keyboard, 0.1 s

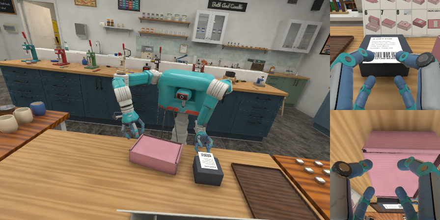R -112 439 638, 31 94 -16, 85 -20 49, 54, tips 0 -34 123, 33 0 123, 0 33 123, -33 0 123. L 266 509 650, -7 12 -99, -71 -70 -4, 47, tips 0 30 124, 30 0 123, 0 -31 123, -30 0 123. Base. Camera 1387, 4 41 91, 100 -9 0

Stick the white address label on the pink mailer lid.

R> x1 L> s4 x5 thumb 0 -2 -1 index -3 0 -1 middle 0 2 -1 ring 3 0 -1
